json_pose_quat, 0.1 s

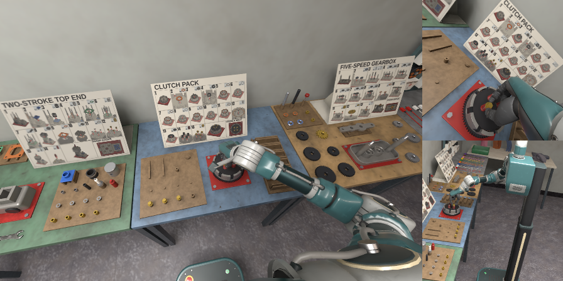R 466 -142 905, 0 -1 -100, 98 18 0, 6, tips 15 32 124, 16 61 126, 7 45 63, -10 42 56, -22 42 51. Base. Head -11 53. Camera 125 -19 1526, 59 -11 -80, -19 -98 0
{"arm": {"position": [0.466, -0.142, 0.905], "rotation": [0.006, 0.641, 0.768, -0.005], "gripper": 0.006, "thumb": [0.015, 0.032, 0.124], "index": [0.016, 0.061, 0.126], "middle": [0.007, 0.045, 0.063], "ring": [-0.010, 0.042, 0.056], "little": [-0.022, 0.042, 0.051]}, "base": [0.000, 0.000, 0.000], "head": [-0.192, 0.924]}

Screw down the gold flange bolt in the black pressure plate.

{"arm": {"position": [0.466, -0.141, 0.906], "rotation": [0.001, 0.445, 0.896, -0.003], "gripper": 0.011, "thumb": [0.015, 0.028, 0.124], "index": [0.016, 0.064, 0.125], "middle": [0.007, 0.045, 0.067], "ring": [-0.010, 0.040, 0.061], "little": [-0.022, 0.040, 0.054]}}
